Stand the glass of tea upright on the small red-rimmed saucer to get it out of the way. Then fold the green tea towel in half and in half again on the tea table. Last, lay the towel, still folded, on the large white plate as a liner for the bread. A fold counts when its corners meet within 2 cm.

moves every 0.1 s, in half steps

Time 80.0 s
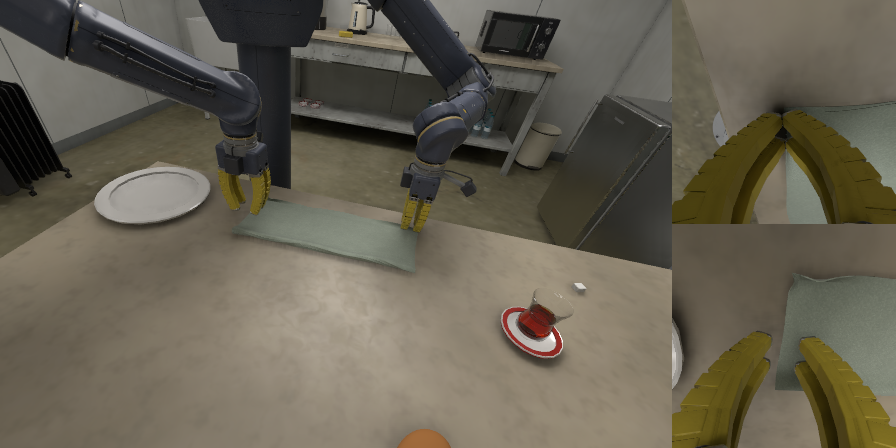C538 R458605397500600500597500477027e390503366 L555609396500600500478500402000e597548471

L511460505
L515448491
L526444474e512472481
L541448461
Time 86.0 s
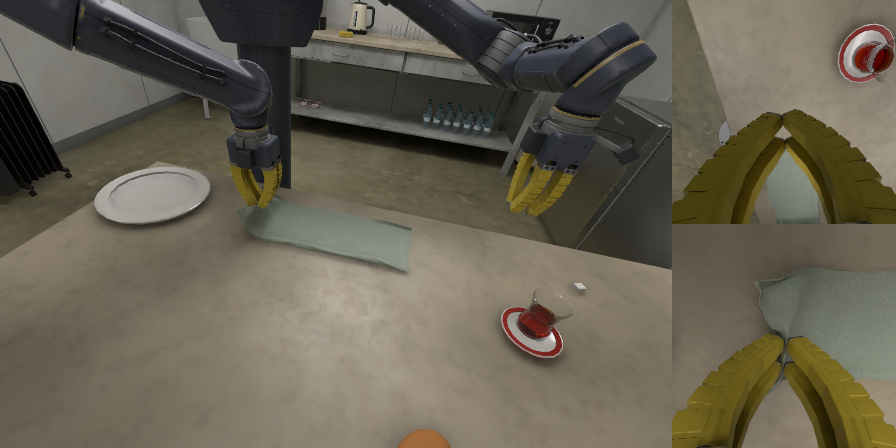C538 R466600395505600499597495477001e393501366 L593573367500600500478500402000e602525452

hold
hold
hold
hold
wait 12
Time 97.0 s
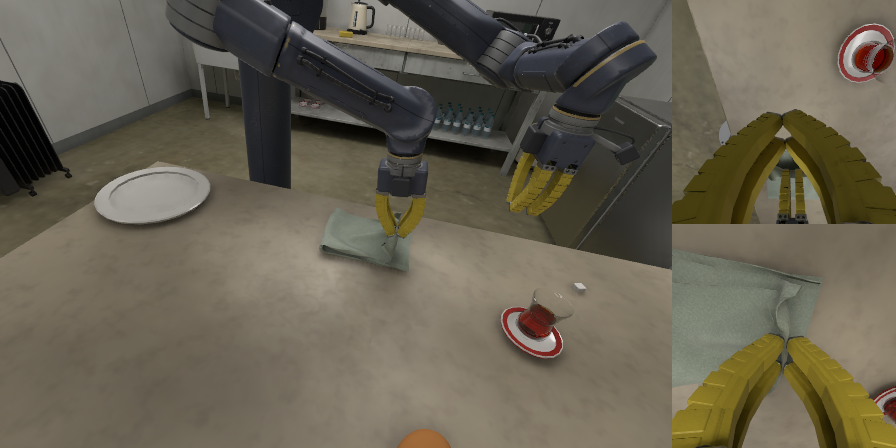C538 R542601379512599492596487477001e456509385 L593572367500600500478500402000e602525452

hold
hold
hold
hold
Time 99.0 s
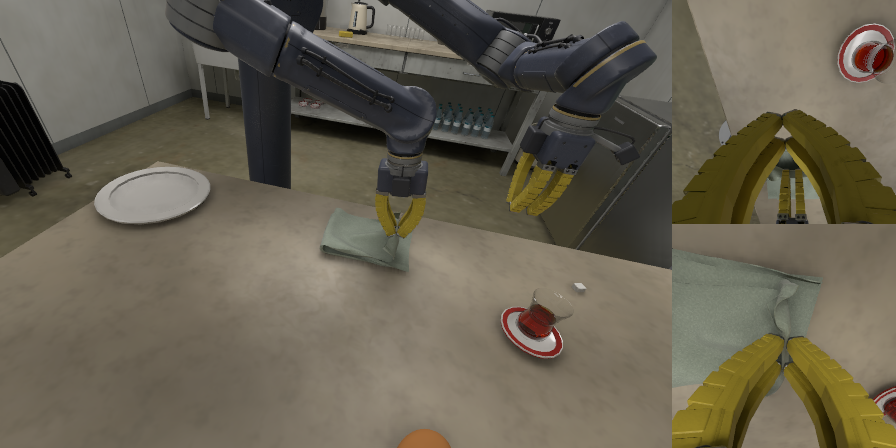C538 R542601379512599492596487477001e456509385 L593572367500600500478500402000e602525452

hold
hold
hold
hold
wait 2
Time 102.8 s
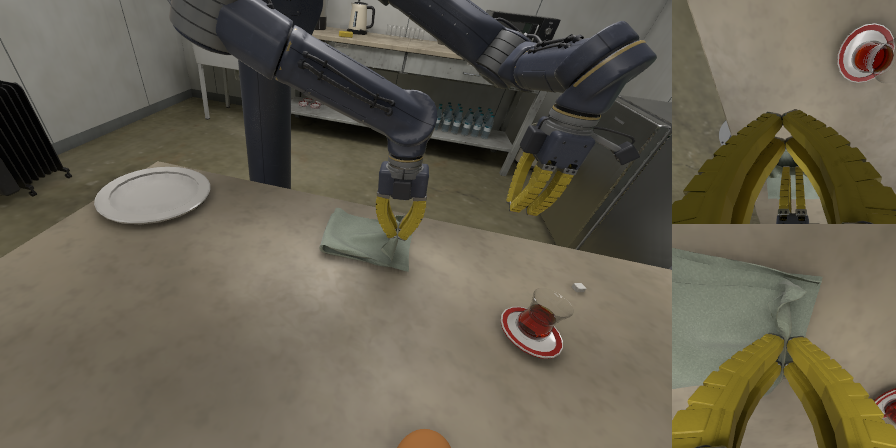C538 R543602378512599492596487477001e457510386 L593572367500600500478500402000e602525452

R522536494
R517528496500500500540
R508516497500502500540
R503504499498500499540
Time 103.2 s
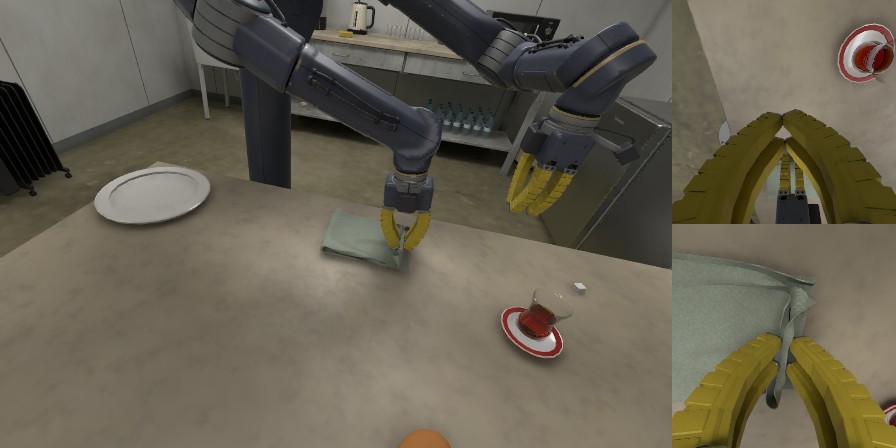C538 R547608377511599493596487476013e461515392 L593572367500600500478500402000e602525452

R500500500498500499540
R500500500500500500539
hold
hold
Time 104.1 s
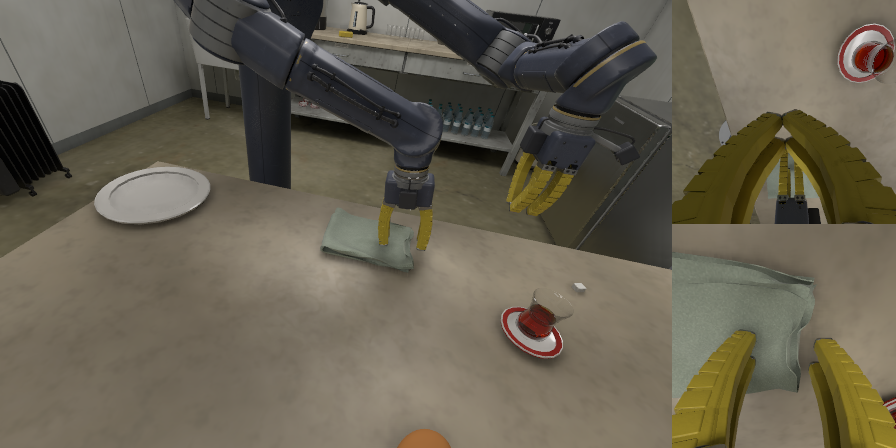C538 R547605377512599492596487477059e461514391 L593573367500600500478500402000e602525452

R483442504502500501500
R461444510503500503487
R428464515506500507500
R400488525509500510483e425480451
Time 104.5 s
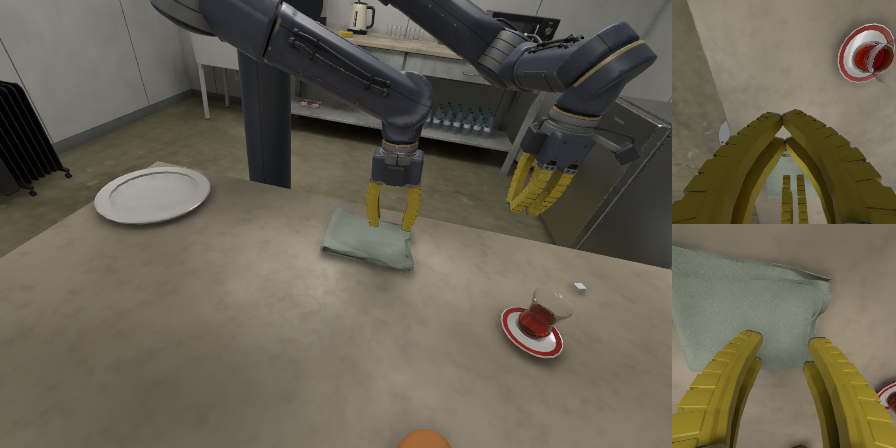C538 R535595380508599494597490477045e453504382 L593572367500600500478500402000e602525452

R386500528508500512500e419488455
R389504526508500512492
R406520523507500509500
R425536518505500509500
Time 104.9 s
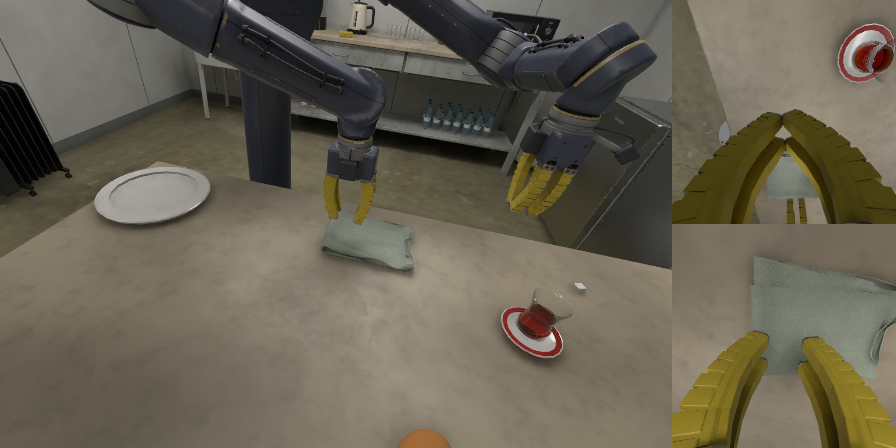C538 R513598385502600498597498477033e436502373 L593572367500600500478500402000e602525452

R451540514504500506500
R473534506
R488522502
R497508501
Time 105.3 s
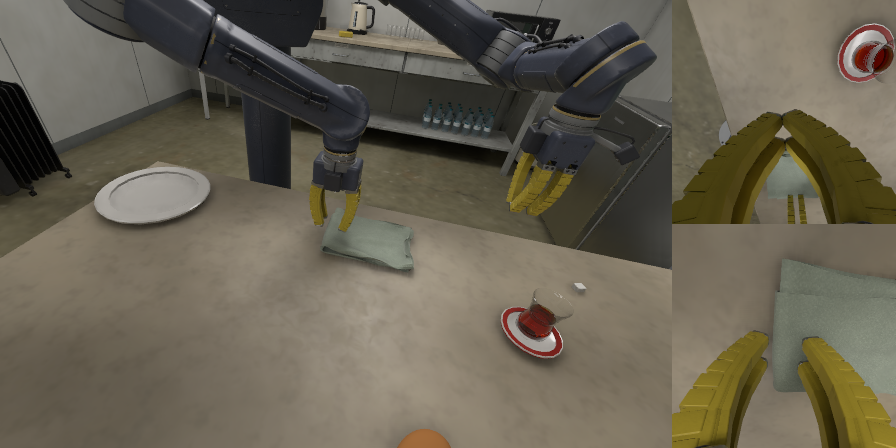C538 R508604386500600500597500477033e432506373 L593572367500600500478500402000e602525452

hold
hold
L491504501500490500500
L481510505500478500510
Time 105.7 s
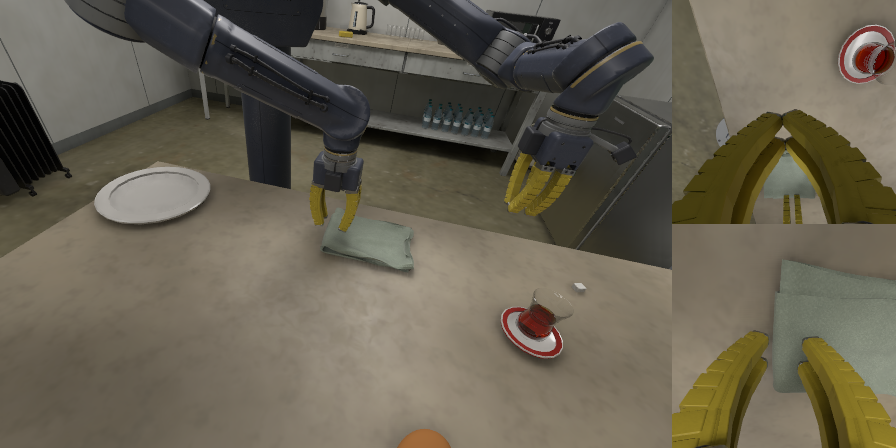C538 R508604387500600500597500477033e432506373 L591573367500600500483500401000e602525452

L471516507500466500508
L464520508502456501510
L457524510502448501500
L452526510502444501512
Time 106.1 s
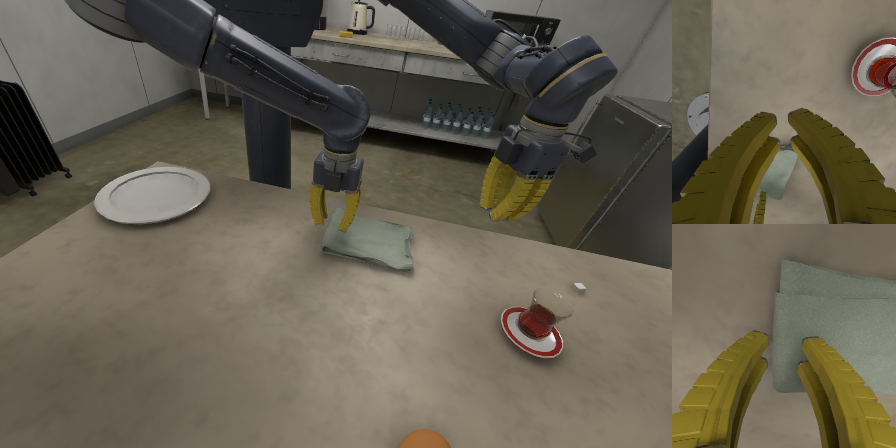C538 R508604387500600500597500477033e432506373 L583578369500600501519501402015e602526452

L450526511501442503500
L451524512501442503500e493514501
L451524512502442501500
L450526509502442501506
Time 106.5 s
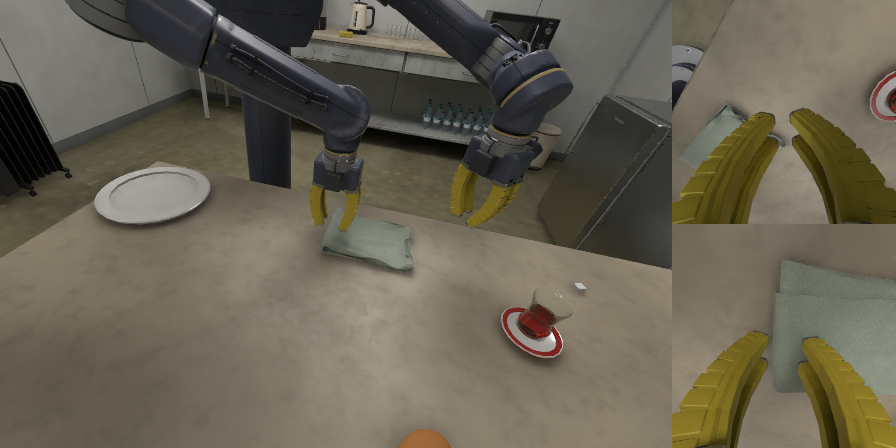C538 R508604387500600500597500477033e432506373 L572583372499600501559502419020e601529452

L452526510501442503500
L454526511501444503503
L454526511502444501500
L452526510502442501503
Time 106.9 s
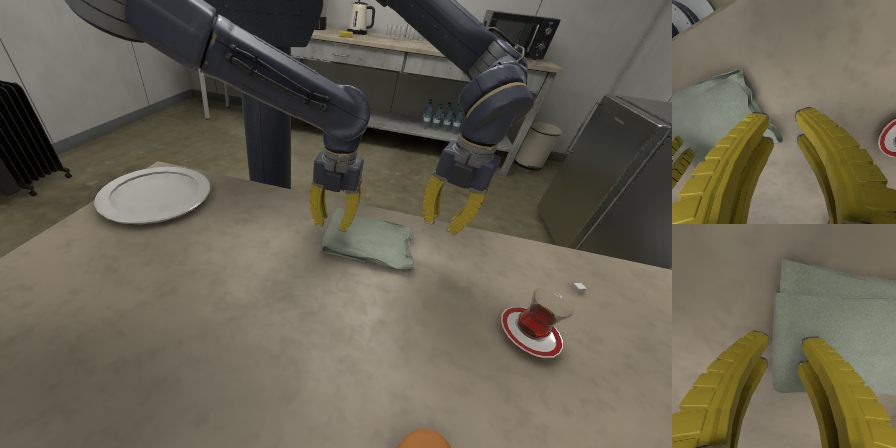C538 R508604387500600500597500477033e432506373 L561589374498600501588503452030e599531452

L454528511501442503500e488520497
L457532510501446503500e485524500
L461540510502464501500
L464548508502482501500
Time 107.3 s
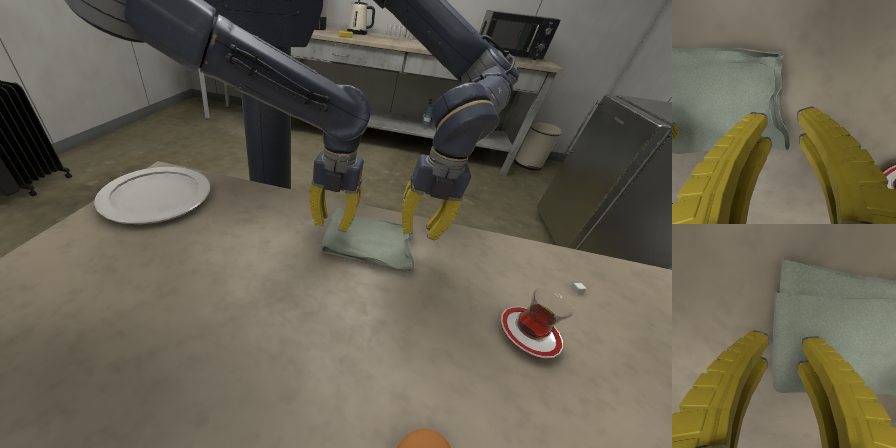C538 R508604387500600500597500477033e432506373 L552597376496600501599504484030e596536451

L472544505
L483536504
L492520503
hold
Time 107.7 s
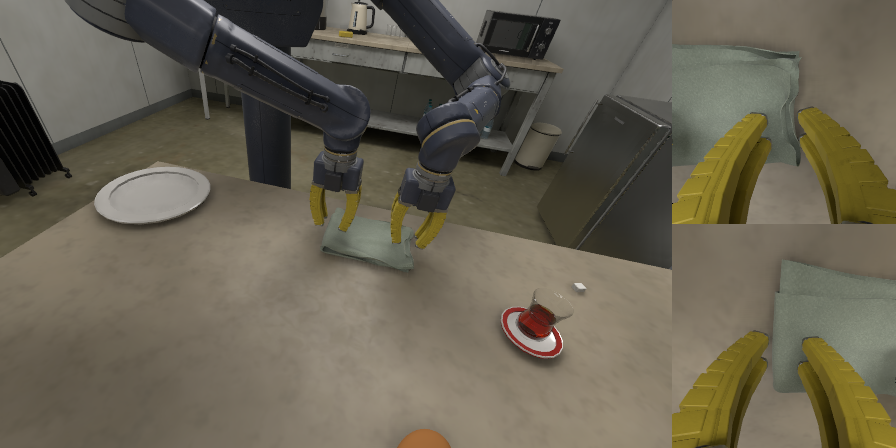C538 R508604387500600500597500477033e432506373 L549604377496600502599504485030e593540451

hold
hold
L500510500
L500518500
L500522500
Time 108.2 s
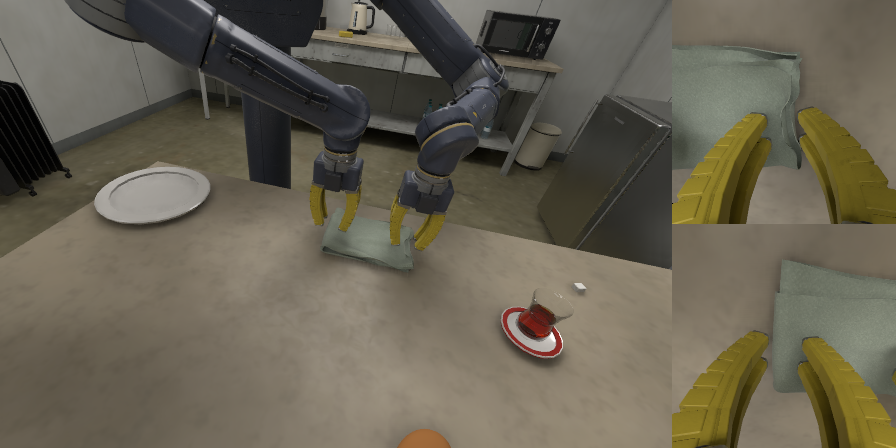C538 R508604387500600500597500477033e432506373 L549606377496600502599505485030e593541451

L501522498
L503518499
L502512501
L500508500
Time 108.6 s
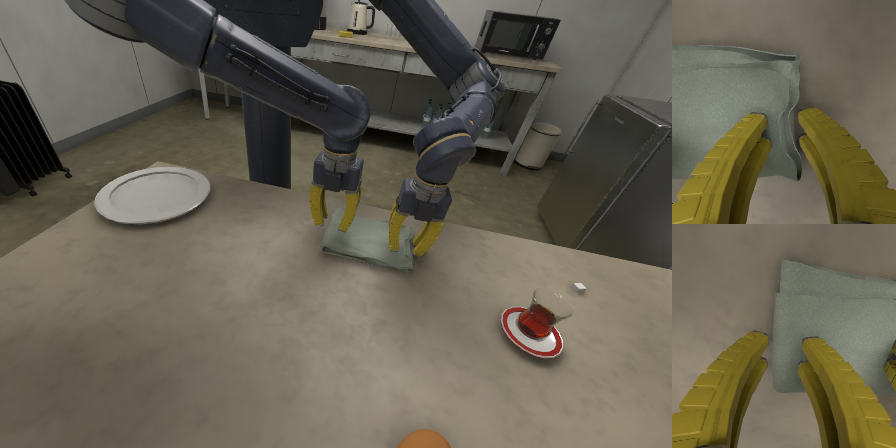C538 R508604387500600500597500477033e432506373 L549610377496600502599504485030e591543452

hold
L500500500
hold
L500500500500498500469
hold
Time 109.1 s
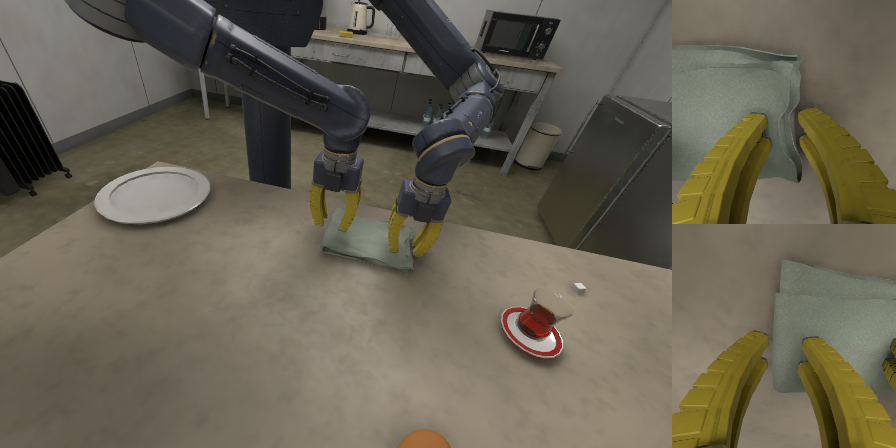C538 R508604387500600500597500477033e432506373 L549610377496600501599504486030e591543452

hold
hold
L500502500
hold
L500502500
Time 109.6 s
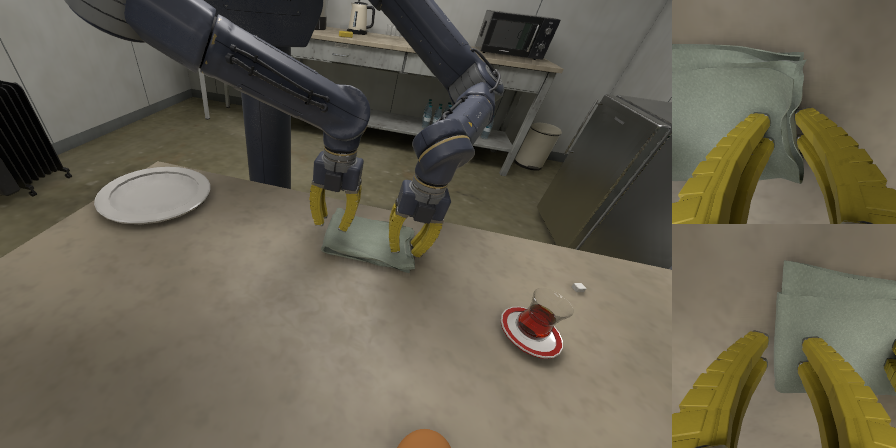C538 R508604387500600500597500477033e432506373 L549610377496600501599504486019e591543452

hold
hold
hold
hold
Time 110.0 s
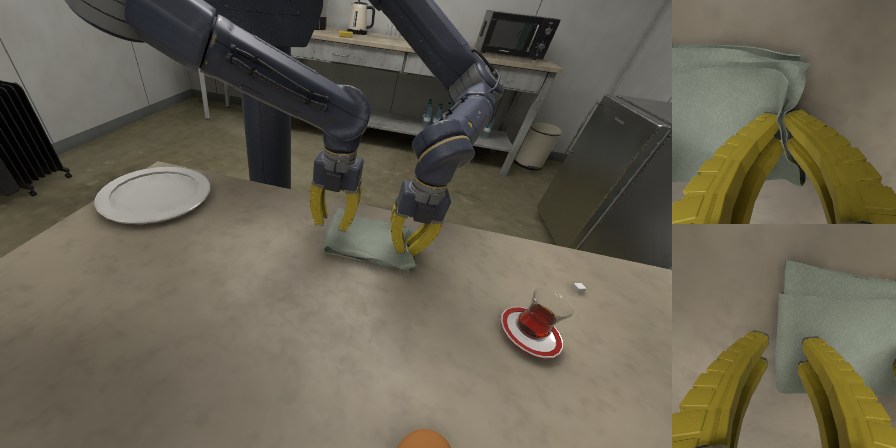C538 R508604387500600500597500477033e432506373 L549610377496600501599504486001e591543452

L499498502
L501494503
L502494505
L503494508
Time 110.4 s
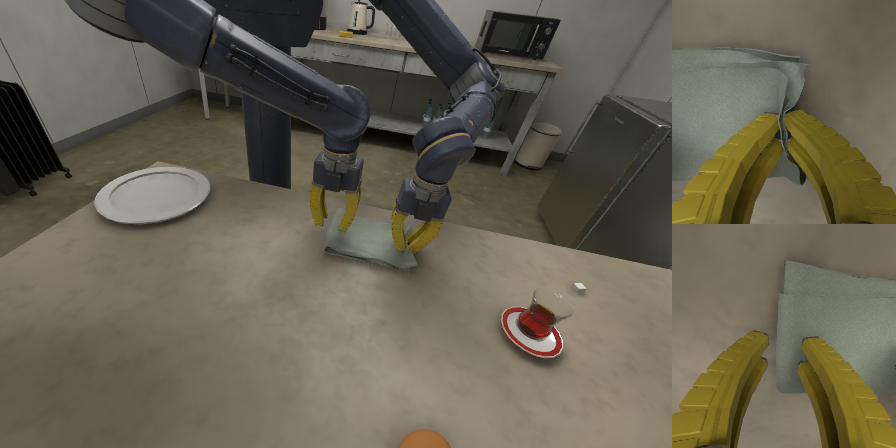C538 R508604387500600500597500477033e432506373 L549609377496600501599504486001e592543452

hold
hold
hold
hold
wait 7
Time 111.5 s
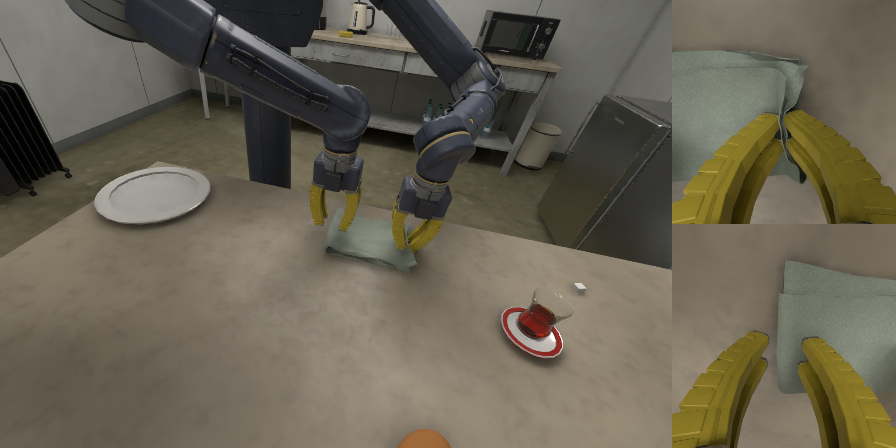C538 R508604387500600500597500477033e432506373 L549609378496600501599504486001e592543453

hold
hold
hold
hold
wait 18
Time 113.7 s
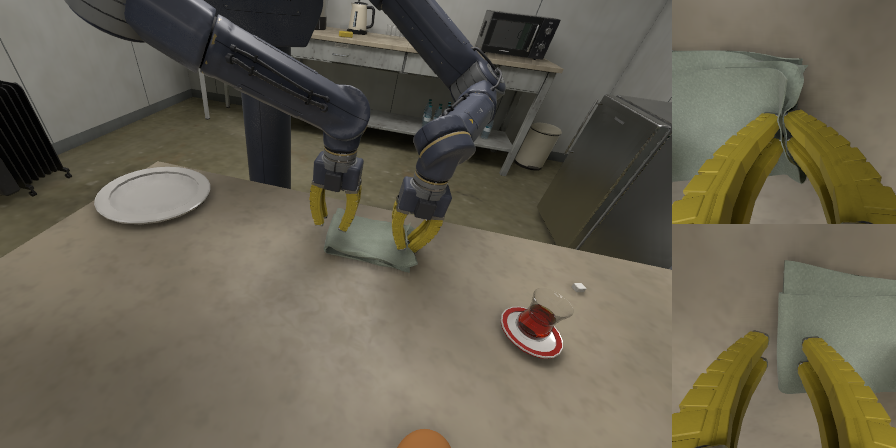C538 R508604387500600500597500477033e432506373 L549609378496600501599504486001e592543453

hold
hold
hold
hold
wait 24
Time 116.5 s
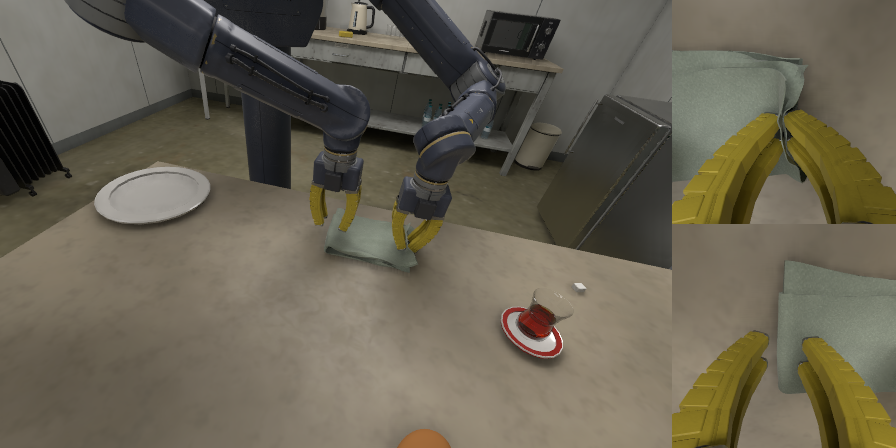C538 R508604387500600500597500477033e432506373 L549609378496600501599504486001e592543453

hold
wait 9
L501502503
L500502504
L501502507
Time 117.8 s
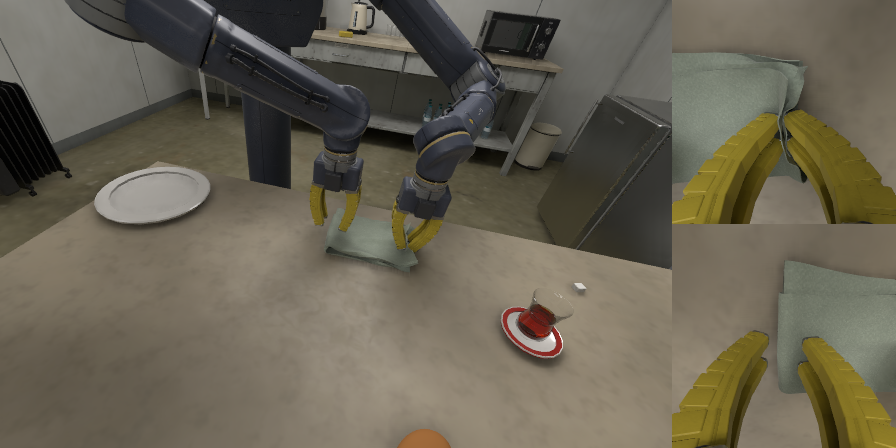C538 R508604387500600500597500477033e432506373 L549609379496600501599504486001e592543453

L501504507500500500540
L500502504
hold
hold
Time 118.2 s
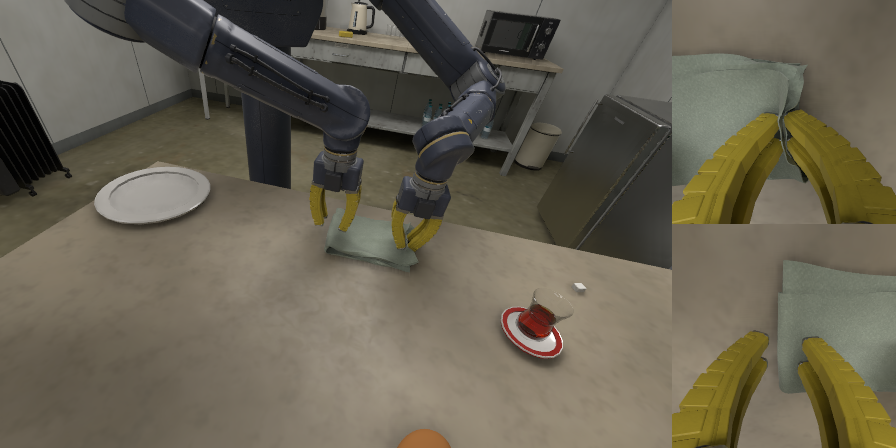C538 R508604387500600500597500477033e432506373 L550610379496600501599504486005e593543454

hold
hold
hold
hold
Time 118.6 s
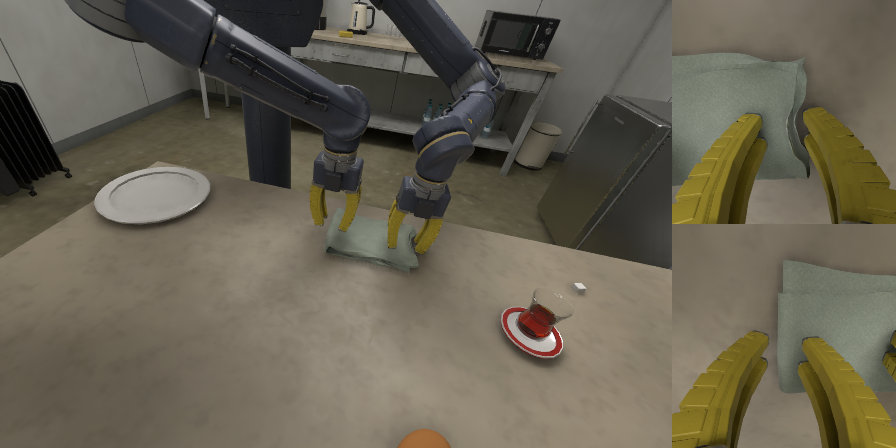C538 R508604387500600500597500477033e432506373 L550610379496600501599504486041e593543454

hold
hold
L510500498
L519500495
L528500495
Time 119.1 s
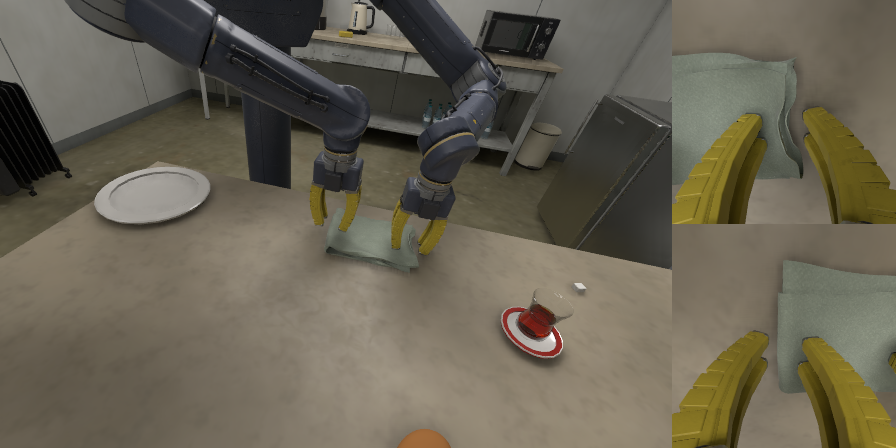C538 R508604387500600500597500477033e432506373 L552610379496600501599505486041e593542454

L534500493
L534500491
L534500491
L531492494
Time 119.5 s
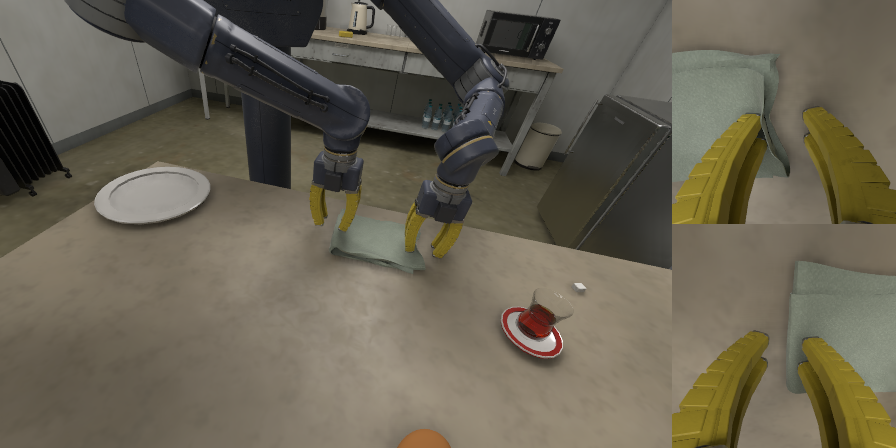C538 R508604387500600500597500477033e432506373 L560610377496600501599505486041e595541455

L528478497
L532458503e519480510
L540440508
L549434517
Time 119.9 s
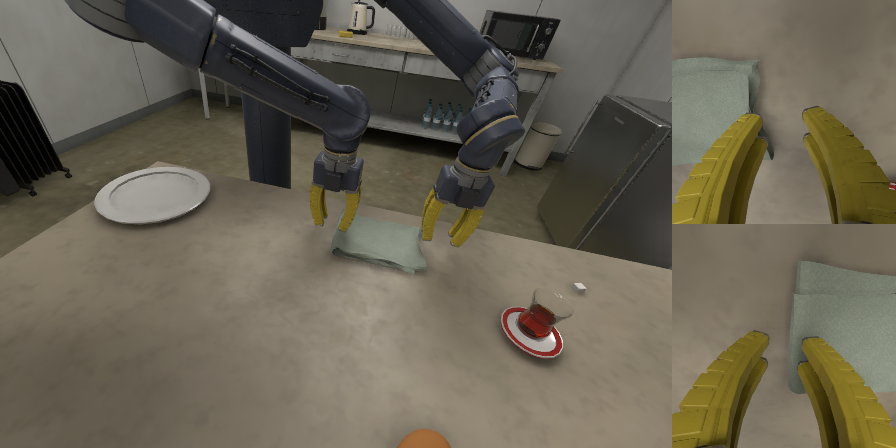C538 R508604387500600500597500477033e432506373 L566601378496600501599504486041e599536457

L550438519
L543456516
L530472511
L515488506
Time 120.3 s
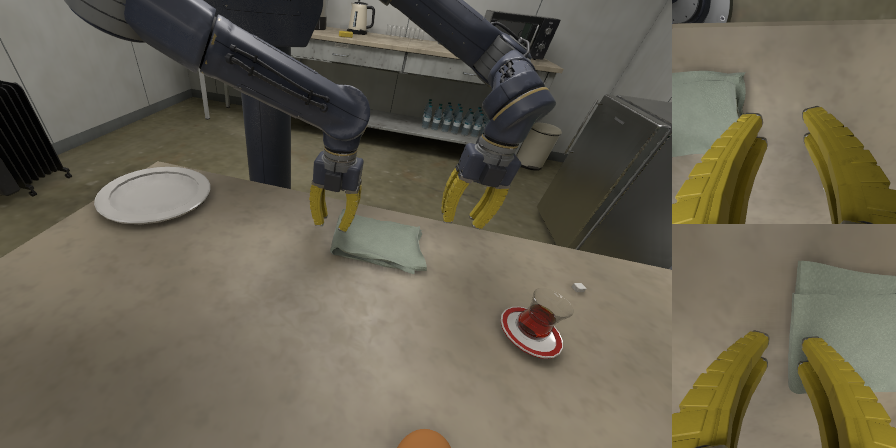C538 R508604387500600500597500477033e432506373 L576590381496600501599504486041e606528462

hold
hold
hold
L492504488498502499500
L485510474499504497505
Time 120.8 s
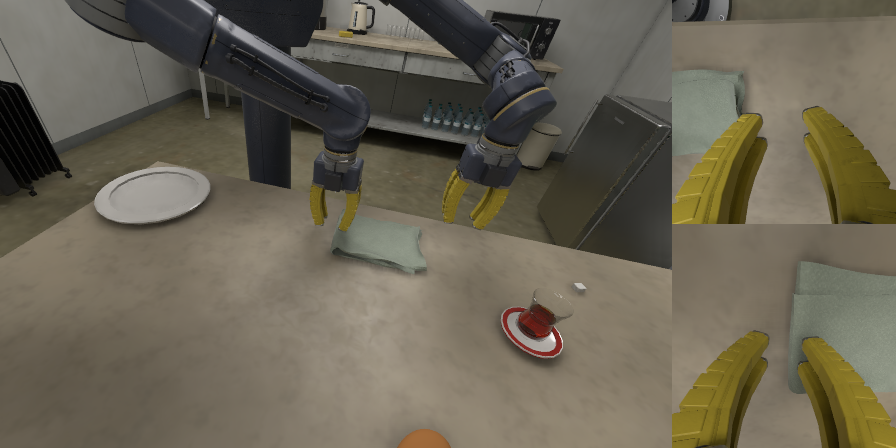C538 R508604387500600500597500477033e432506373 L575591380496600501599504485041e605529462

L477514462499504497500
L473516451497504497510
L468520443497504497500
R501500498 L461524433498506495510
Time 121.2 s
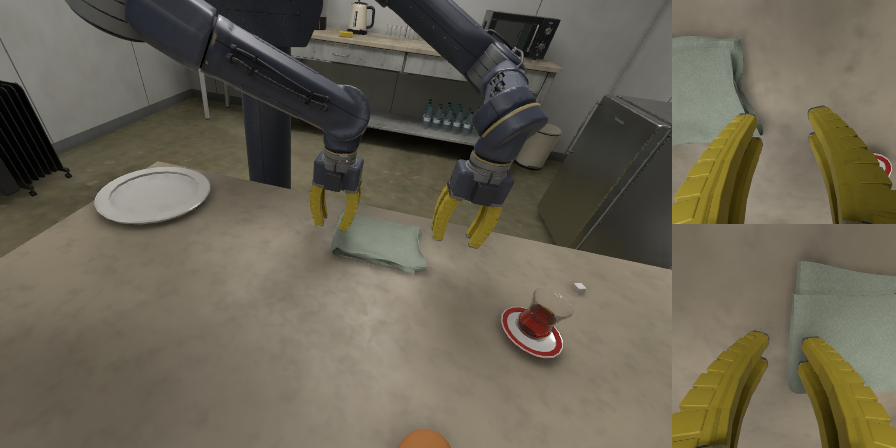C538 R508604387500600500597500477033e432506373 L569595368498600500598502482055e599532452

R510500487 L459524433498508495500
R524502473 L460524435496506494500
R535502463 L464528446495504496500
R540502456 L470528459
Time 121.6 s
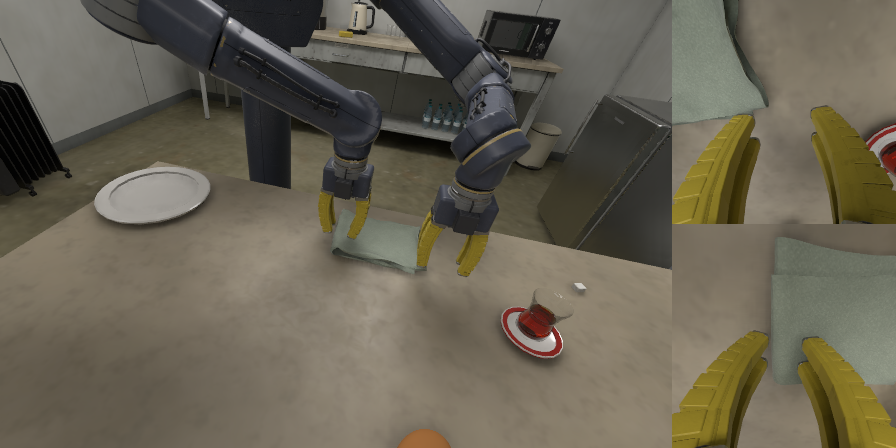C538 R513604381500600500597500477033e436506374 L561600356501600499597499478057e587536439

R540504456 L478528475
R535506463 L484528487
R524514473 L492530494
R515524485 L499528497
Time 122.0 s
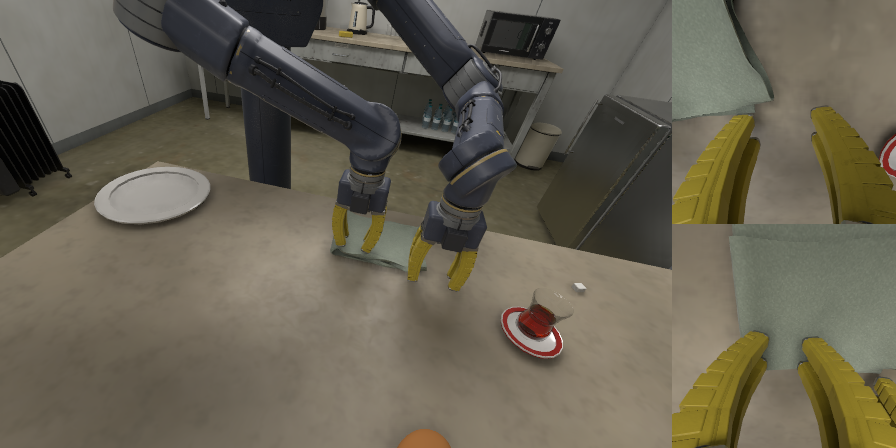C538 R520607373500600500597500476033e443509378 L557607352501600498597498477057e582540436

R509526495 L500524500
R503520497498498499497 L499518502
R501512498498498499496 L500510500
R500504500500500500508
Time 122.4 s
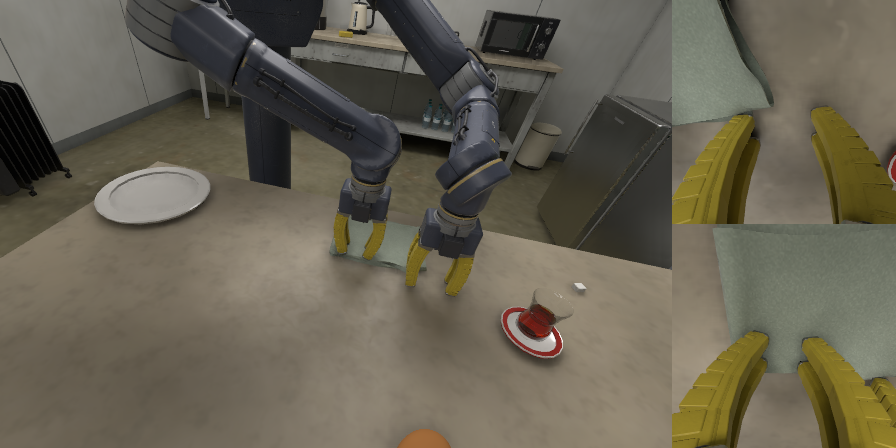C538 R521610373500600500597500477033e445512380 L557610352501600498597498477057e580541436

hold
hold
hold
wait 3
L502504501
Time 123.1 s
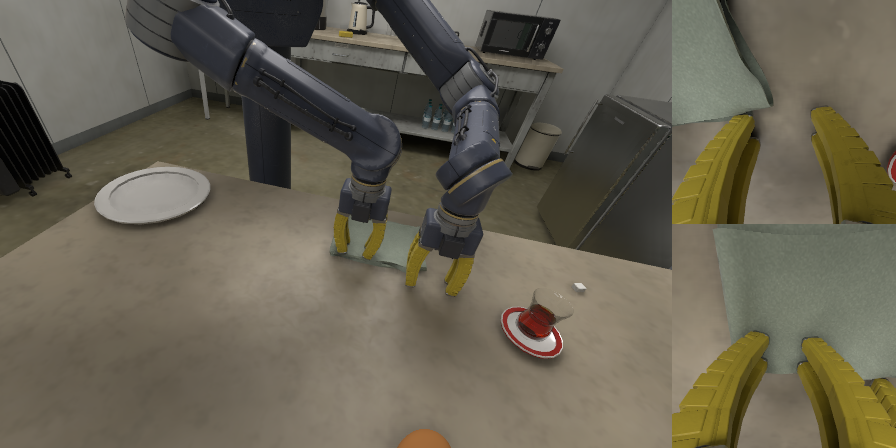C538 R521610373500600500597500477033e445512380 L557610352501600498597499477057e580541436

R497504501 L502506501
R496504500
R493502501
R490502502
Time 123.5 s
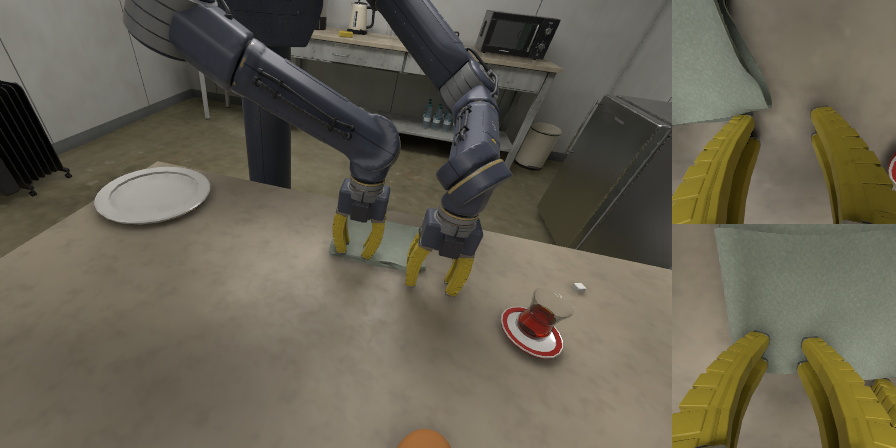C538 R520610373500600500597500477032e444512379 L557610352501600498597499477057e580541436

R490502502
R490502502500500500490
R491504501
hold
